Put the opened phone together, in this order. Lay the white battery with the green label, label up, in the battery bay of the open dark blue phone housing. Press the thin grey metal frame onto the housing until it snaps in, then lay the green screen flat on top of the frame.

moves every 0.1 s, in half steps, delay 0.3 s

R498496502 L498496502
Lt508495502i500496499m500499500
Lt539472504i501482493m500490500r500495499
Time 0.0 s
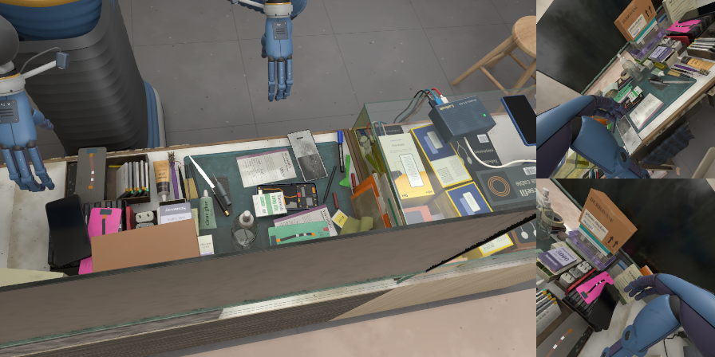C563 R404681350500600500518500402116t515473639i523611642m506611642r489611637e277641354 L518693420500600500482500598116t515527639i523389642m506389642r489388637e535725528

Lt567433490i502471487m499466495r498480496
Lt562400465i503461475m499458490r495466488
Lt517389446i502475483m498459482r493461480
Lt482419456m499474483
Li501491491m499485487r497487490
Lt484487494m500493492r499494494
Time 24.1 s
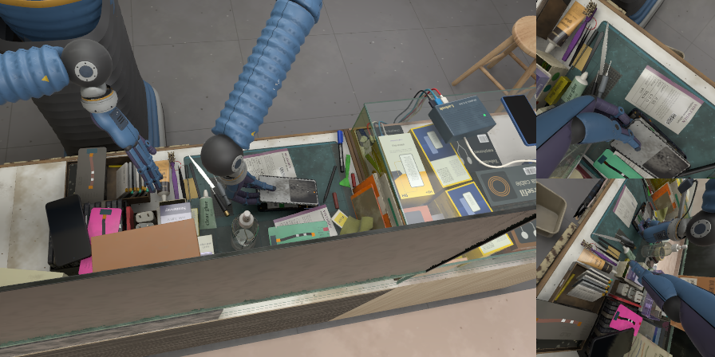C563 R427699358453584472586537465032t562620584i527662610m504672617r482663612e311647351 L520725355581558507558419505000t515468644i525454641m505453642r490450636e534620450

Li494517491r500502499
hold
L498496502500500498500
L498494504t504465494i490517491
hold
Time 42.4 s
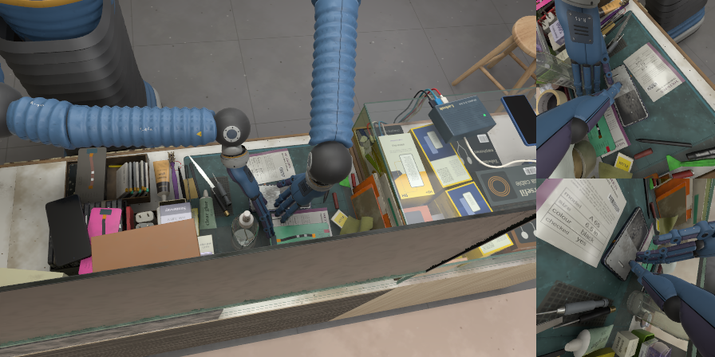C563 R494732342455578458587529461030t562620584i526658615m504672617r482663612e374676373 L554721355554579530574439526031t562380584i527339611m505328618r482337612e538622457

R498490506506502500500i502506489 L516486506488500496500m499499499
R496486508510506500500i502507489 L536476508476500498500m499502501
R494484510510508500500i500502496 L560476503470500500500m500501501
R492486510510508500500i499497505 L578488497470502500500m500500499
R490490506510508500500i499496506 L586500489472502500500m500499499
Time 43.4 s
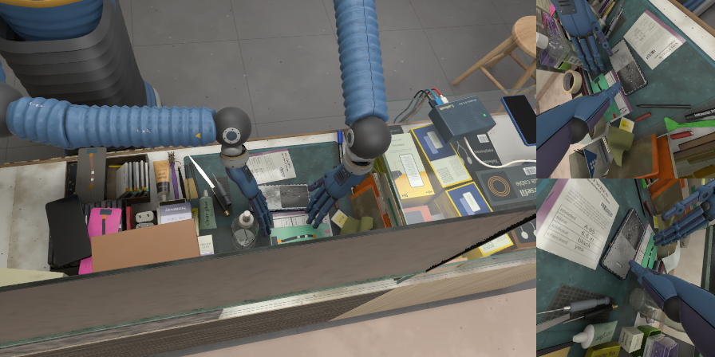C563 R492729345452582470584534458032t562620584i527662609m504673617r482663612e374676373 L576720352553584505575450543031t562380584i527339611m504328618r482337612e545631474

R498498504506504500500 L522526496480500498500
R496502502502502500500 L502510500
R496504502 L494504500
R496504502 L494506502
hold
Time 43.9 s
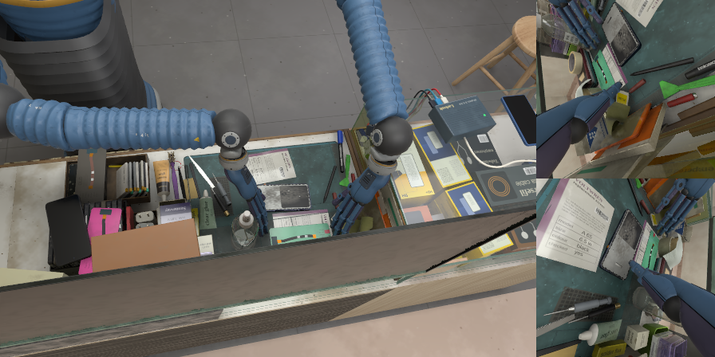C563 R492729347451585480582537456032t562620584i527661611m504673617r482663612e374677373 L591729348553584484576462554031t562380584i527339611m504328618r482337612e549641479

hold
hold
L498496502
R498496500
R504496500 L494496500502502500500m501500500
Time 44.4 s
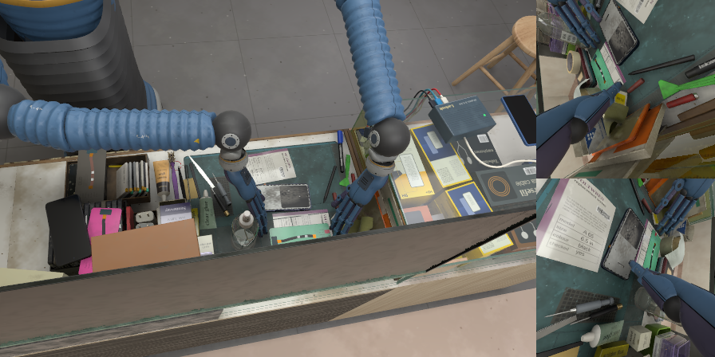C563 R492730347451585480582537456032t562620584i527661611m504673617r482663612e374678374 L591730347553583484576463554031t562380584i527339611m504328618r482337612e549642479

R510496500 L492494498
R510496500 L492494498
R506496504 L492496500m502499499
R502496512 L492496504500504498500
R500498518m502504496 L494496506500506498500i501498498m502498498
R498496520m503505495 L496496506500506498500m503497497
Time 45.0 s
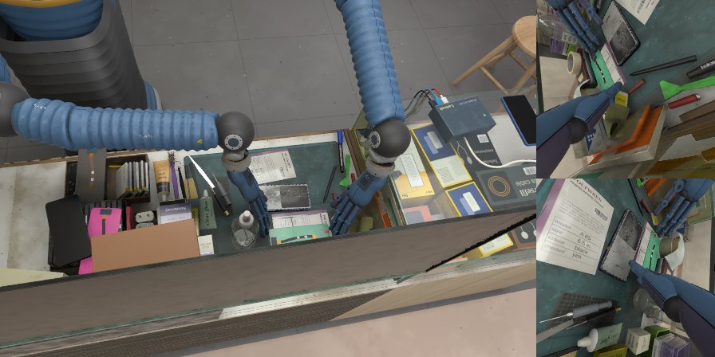C563 R493730346451585480582537455030t562620584i527661611m503670620r482663612e376678375 L590730347552584484576463553030t562380584i527340612m503329619r482337612e549642478

R496496522m504506494e510500508 L496496508502506500500i502497497
R496496522m505505495 L496494508502508500500m504497496
R498496520m505503496 L496494508500508498500i503497496m504497496
R500496514m505504495 L496496504500506498500i502500499
R500496508m506504495 Li502499498m504497496
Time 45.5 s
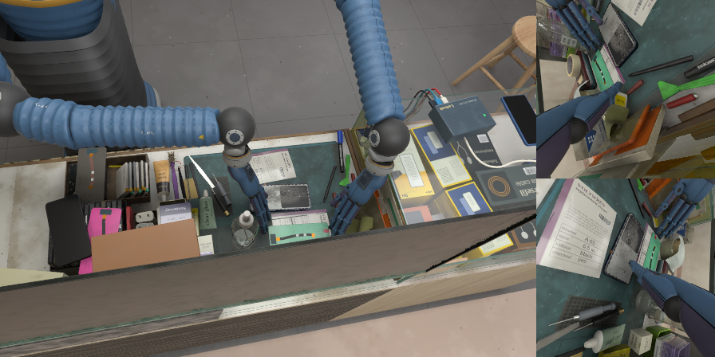C563 R493730350451585480581536455030t562620584i527661611m501670621r482663612e376678375 L590730347552584482577463551030t562380584i525340613m503329619r482337612e549642480

Rm506506492 L494494502i502497496m504497496
hold
Rm506508490 Li502496495m504497497
Rm506509489 Lm504498498
R494496502 L496494498m504497498
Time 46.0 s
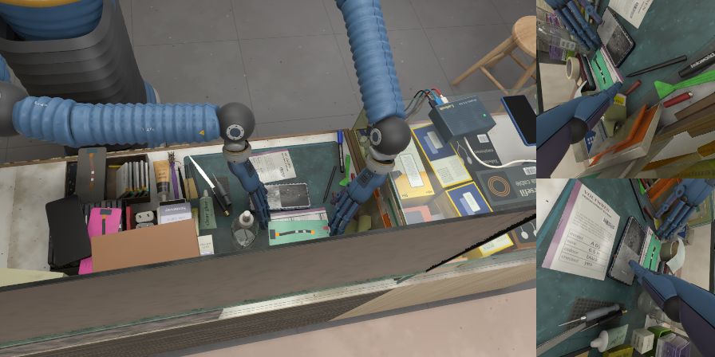C563 R493730352451585480581536455030t562620584i527661611m503669621r482663612e376678375 L590730348552583480579463549030t562380584i527340612m503329618r482337612e549643480

R486494498m506509489 L498494496502504500500m504497497
R486494486 L498494496
R494496472 Lm503496495
R504496474m501505494
R512496488m500505494 L492496502
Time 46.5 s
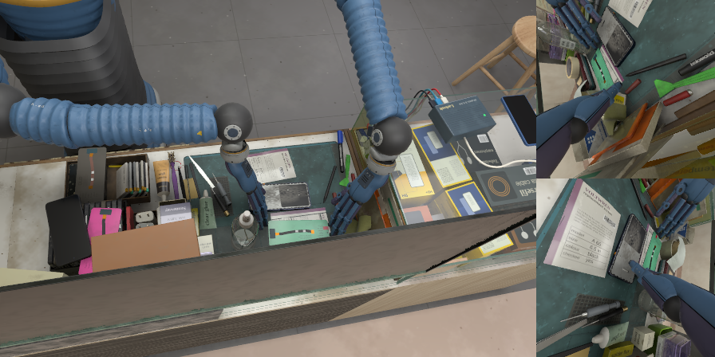C563 R492730351451585480581537455032t562620584i527661611m507673616r482663612e374678374 L591730348552583480579463549031t562380584i528339611m505327618r482337612e549643480

R514496504m500505493 L492496498500506500500
R510498516500500498500m501507491 L496496494500510500500i500499499m503495493
R506498522m502508490 L498496492500514500500m503494492
R502498524500500498500m503508492 L498496492502514500500i500499499m503493491
R502498524500500496500m505508491 L498494492502514498500m503495493
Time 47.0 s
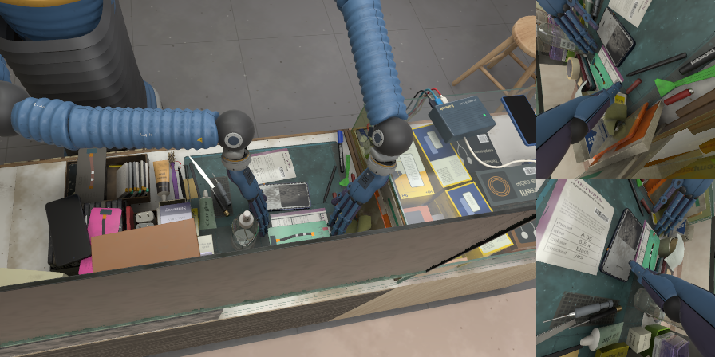C563 R493730347451585480581537454030t562620584i527661611m504669620r482663612e376678375 L591730347551583479580463547031t562380584i528338610m504329620r482337612e549643479

R504498524500500496500m505510488 L498494490500514498500i500499499
R498496520502500498500m506510487e512502508 L498496494m504494492
R488494512m506511486e502498500 L500496498i500499499m504494493
R488494494500496500500m507509487 L500494500m504495494
R494496476498496502500m504506491 L498494498502502500500m503495494
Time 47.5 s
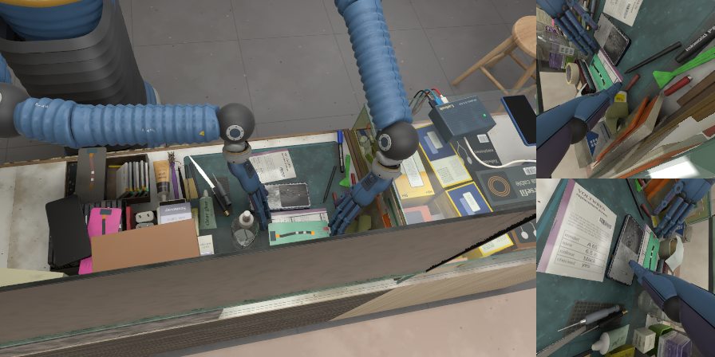C563 R494731353452586481580535451030t562620584i527661611m502670621r482663612e376679375 L592730344549583474584463539030t562380584i527339611m504330619r482337612e549644476

R496496476496498502500m498497503 L498492498i500501501
Rm496496505 Lm498502503
R496496500m496495505 Lm497504505
Rm498495505 Lm497504505
Rm499502496
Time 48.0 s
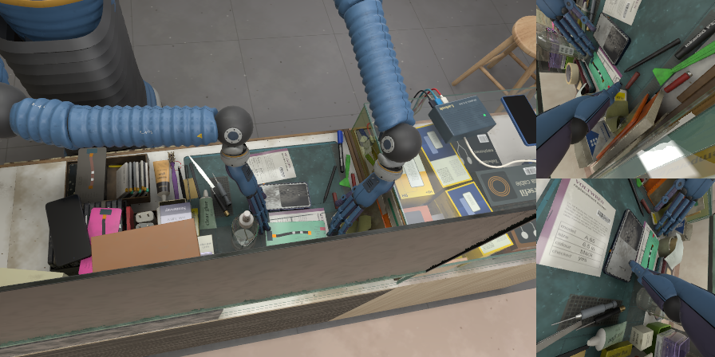C563 R492731349451585480581535452033t562620584i527661611m507675615r482663612e375678374 L593730343549584474585463538034t562380584i527339610m508323612r482337612e548644474

Rm500504494
Rm501505492
R496494502m501504493 L482488508500496498500
R496488504m501504492 L458474522500492498500
R496484506m501505491 L434468525500488498500
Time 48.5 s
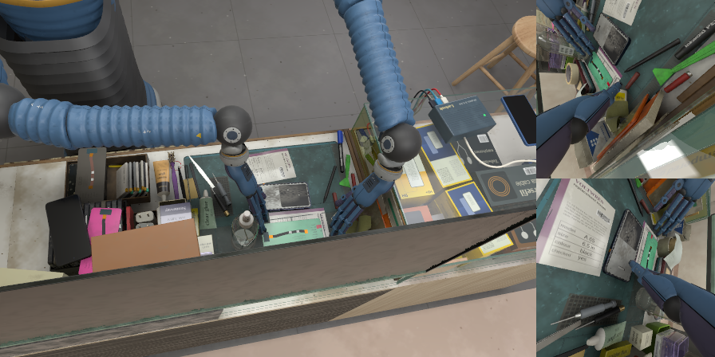C563 R492731349452585479581534452030t562620584i527661611m503670621r482663612e374677374 L593730343549583474585463538031t562380584i527339611m504328617r482337612e548644474

R496484508m501502495 L420476517500488498500
R498488506m500499502 L412494503500488500500
R498492506m500497505 L412508493500486500500
L434512493500488498500
Rm500499502 L468512498
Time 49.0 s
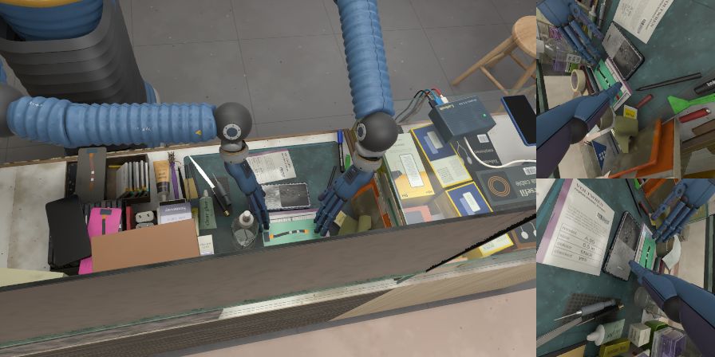C563 R492728350451585479581535452033t562620584i527661611m504675612r482663612e374677373 L579726347552582478580461545031t562380584i527339611m504328617r482337612e549641482

L496506502500502502500
L512500504500510502500
R498496502 L518498504500514500500
L520496504500514500500
R498496502 L518496502500514500500
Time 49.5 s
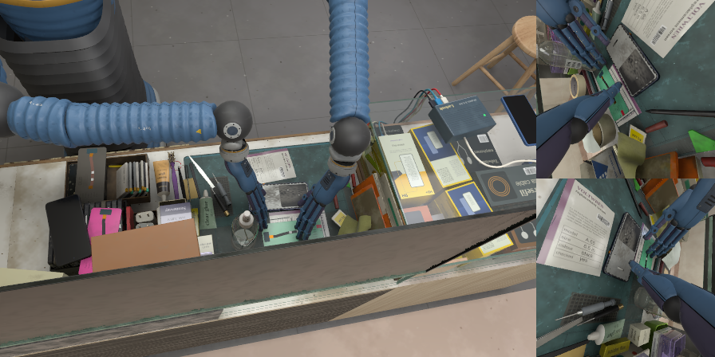C563 R492728351451585479581535452031t562620584i527661611m504672617r482663612e374676374 L569729346553582481578461549032t562380584i527339611m504327617r482337612e549638481

L518496502500514498500i500501501m501501501
R498496500 L524488502500510498500
R496498496500498500500 L536476506500502500500
R494498494500496500500 L544472506
R494500494 L552482503500496500500
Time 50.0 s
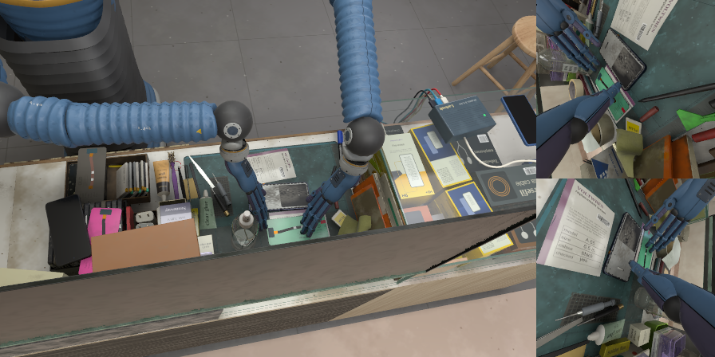C563 R492728351451585480581535452031t562620584i527661611m504672618r482663612e374676374 L574729346550583474584461539031t562380584i527339611m504328617r482337612e549641482

R496500494500498500500 L556496499500496500500
R496502494500496500500 L556508497500496502500
R496500496 L542510498
L520502500
L502494502500498498500
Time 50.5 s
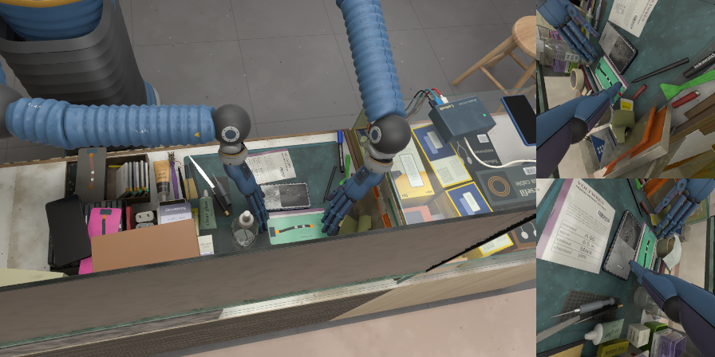C563 R491729349451585478582535454031t562620584i527661611m504672618r482663612e374677373 L588727346550583475583462540031t562380584i527340611m504328618r482337612e549642480

hold
L496494502
R500498494500494498500 L490494508500498500500
R506498482500486496500 L476494518500490500500
R510498474500480496500 L466492526500486498500
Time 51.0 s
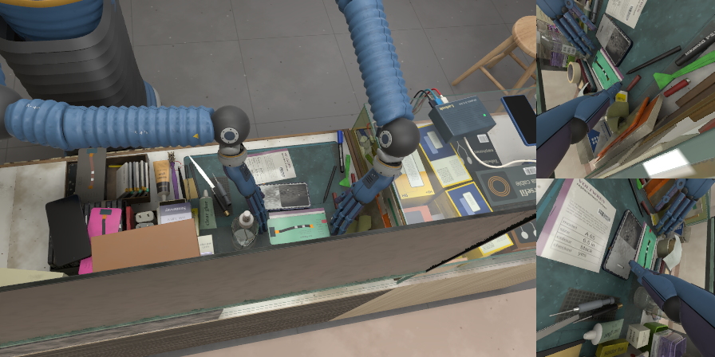C563 R491729348452585478582535455031t562620584i527661611m504672618r482663612e373677373 L592728345550583476583462542031t562380584i527340611m504328618r482337612e549643477

R510498472500480496500 L462492530500484498500
R506502478500484496500 L470496524500488498500
R502508490 L484504512500494500500
R502508506500502498500 L498508496500504500500
R504502524500514500500 L506502482500514500500
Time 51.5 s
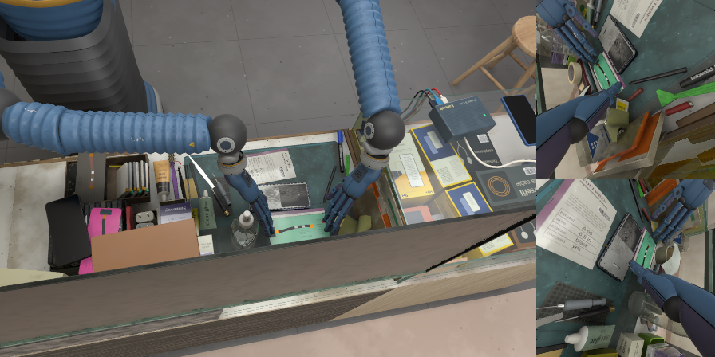C563 R494730342458586472589533467031t562620584i527661611m504672618r482663612e372678372 L586728351553583481578462550031t562380584i527340611m504328618r482337612e550642484

R506498536500522500500e534496524 L508496474500520500500
R508496542500522500500m501500500 L510496470500524500500
R506490532500518502500 L506492476500518500500m500499500
R500484516 L502482490
R486480498500500502500m501499500 L508480504500498500500
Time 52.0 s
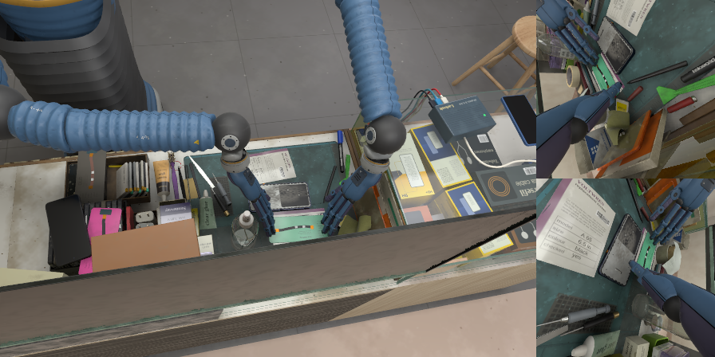C563 R496732347456587476585532459032t562620584i526661611m503673617r482663612e374679373 L587729347551583476582462542031t562380584i527340611m504328618r482337612e549642481

R466484486500494504500 L524490514500488504500m500499498
R462494484500492506500 L526504516500486504500m500498497
R478504490m500501500 L514508510500492502500m500498497
R496506500 L502504504m500498498
R500506502 L498504502
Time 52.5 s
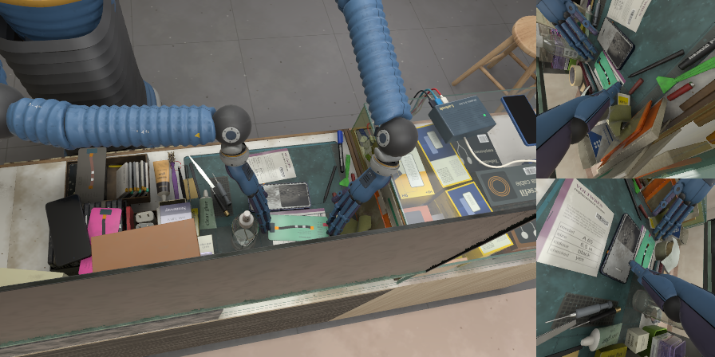C563 R492729347453585477583534456031t562620584i527661611m504671617r482663612e374677373 L591728346549584476583464542031t562380584i527340611m504328619r482337612e549642478

R498504502 L498502502m500498497
R496500502 Lm500498497
Lm500500499
Rm500500499 Lm500501501
Lm500502502
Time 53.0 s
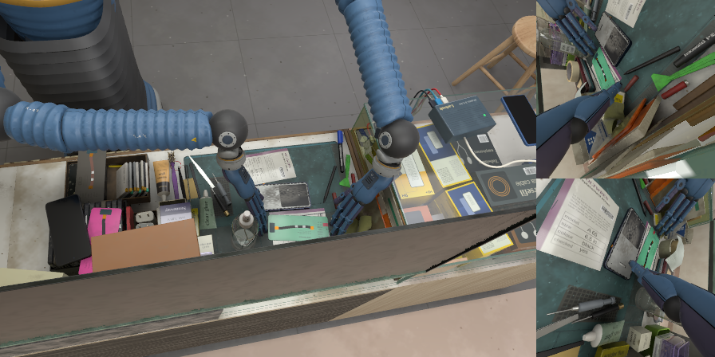C563 R491731347453585476584535457032t562620584i527661611m504673617r482663612e372678372 L592731346549584477583464543032t562380584i527340611m504327617r482337612e549643477

Rm500499500
Rm500499501
L496494504
Rm500500501
Ri501500500m500499502
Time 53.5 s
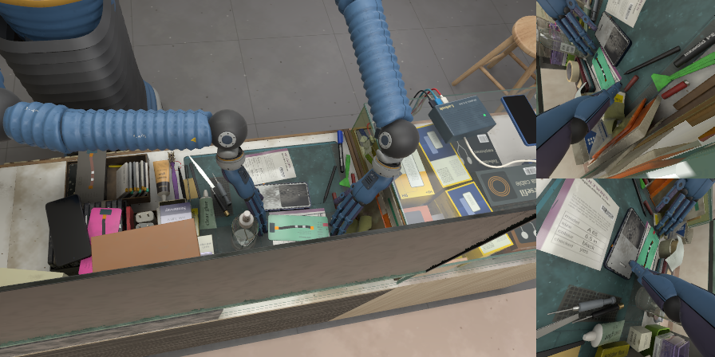C563 R491731347453585476584535457032t562620584i527661611m504672616r482663612e372679372 L592731346549584477583464543031t562380584i527340611m504328617r482337612e549643477

Rm500499501 L496494502
hold
hold
hold
Rm500499501
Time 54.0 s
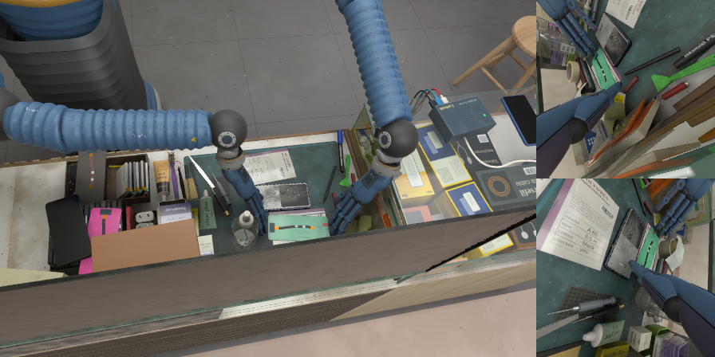C563 R491731347453585476584534457031t562620584i527661611m504672617r482663612e372679372 L592731346549584477583464543031t562380584i527340611m504328617r482337612e549643478

R500496502m501499502
R504496502500502500500 L494496502500502500500
R506494502 L492496502500502502500
hold
R500496504i500501499m500501499 L494494504i500499499
R500496506i500502498 L494492506500502500500
R500492508m501502498 L496490508m501498498
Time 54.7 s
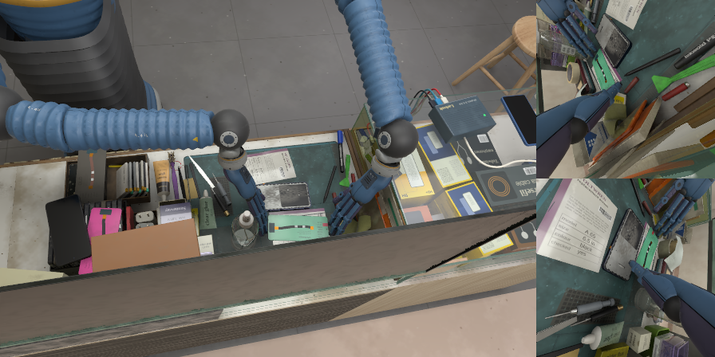C563 R492731347453585477583534456030t562620584i527660612m504671619r482663612e373678373 L592731346548585476583465542030t562380584i527340612m504329619r482337612e549643478

R500488506 L496486506
R496482506500498500500i501502497m501502497 L494480508500500500500i501498498m501497497
R492476508500496500500 L488474514500498500500i501497497
R482474520500494500500i500503496 L478474534500496500500m501497496
R466480538500492500500e478498484 L463478562500494500500
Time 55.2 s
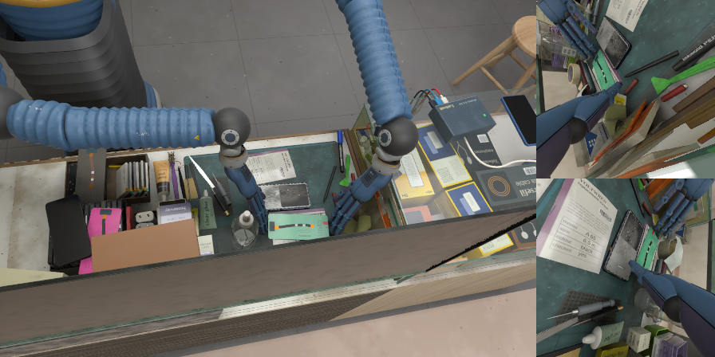C563 R492730348452585477583535456030t562620584i527660613m504671619r482663612e373678373 L591730347548585476584465542030t562380584i527341612m504329619r482337612e549643479

R456488550500490498500m501503496e466502478 L451486584500492502500m501497496
R453494554500488498500i501503496 L447492591500490502500i501497496
R456498548502488500500i501504496 L451496580500490502500
R464504538502490500500m502502498 L459504566500492502500
R478504526i501504496 L470506544
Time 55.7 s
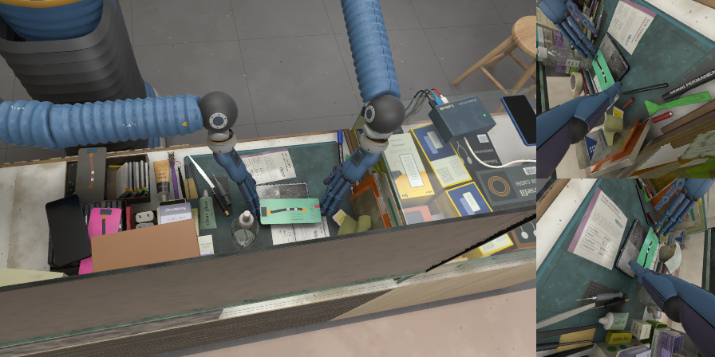C563 R485726356454585474586534461030t562620584i527660612m504671618r482663612e366677368 L584726361549584479581464547030t562380584i527340612m504329618r482337612e552647495

R490504512i501504494 L484504520m502497496
R498504506i501505492m501503497 L492502506m502496496
Ri500504494m501503497 L494500502m502496497
R498498504 L498498502502500500500i500497496
R490496502500498500500i501505493 L506496504m501496495
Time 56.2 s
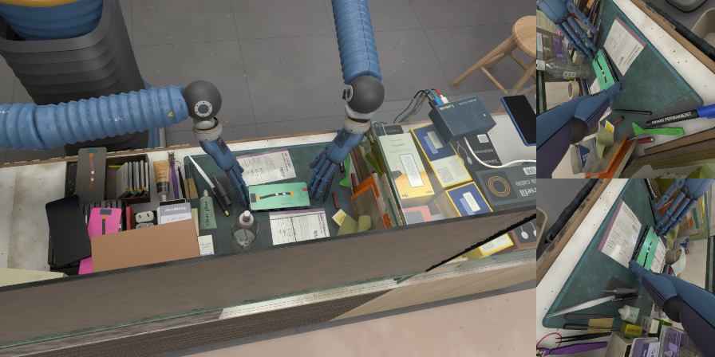C563 R478728362455585472587535466031t562620584i527660613m505672618r482663612e359679365 L577728373550584481578465552031t562380584i527340612m504329618r482337612e552660512

R484486500i501505493 L512484504
R480468500i501503496e496478494 L516466504i500500499m500497496
R484464500i500502497m499499502e496464494 L512462504i500502503m499498497
R490478500m499498502e506480500 Lm499499498
Ri500502498e510496504 L500492502
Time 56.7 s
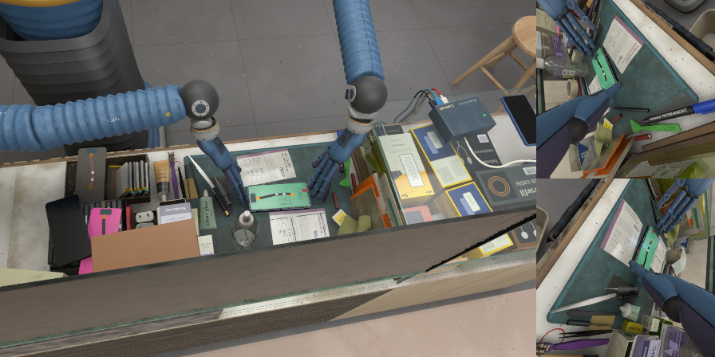C563 R476727362455585472587535466033t562620584i527661611m505674615r482663612e358679364 L579727374550585482578464552033t562380584i527337608m505327617r482337612e552659512

Ri500502498 Li500501501m500498498
Ri500502497 Lm500498498
Ri500501498
Lm500498497
R498496502i501502498
